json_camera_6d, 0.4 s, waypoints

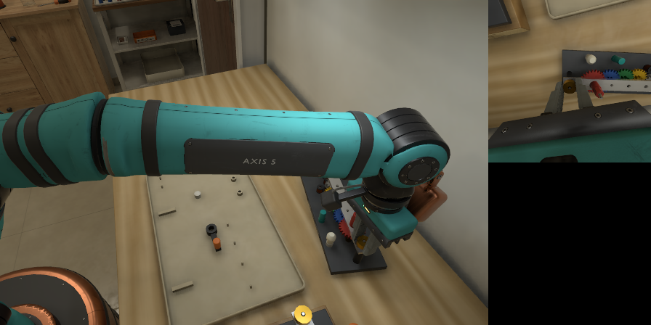R 217 143 563, 3 72 69, -35 -63 69, 23. Camera 1381, -4 -73 -69
{"arm": {"position": [0.217, 0.143, 0.563], "rotation": [-0.935, 0.267, -0.235, -0.354, -0.635, 0.687], "gripper": 0.023}}

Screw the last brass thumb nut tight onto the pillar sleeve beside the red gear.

{"arm": {"position": [0.219, 0.143, 0.563], "rotation": [-0.794, -0.393, 0.463, 0.606, -0.566, 0.559], "gripper": 0.000}}
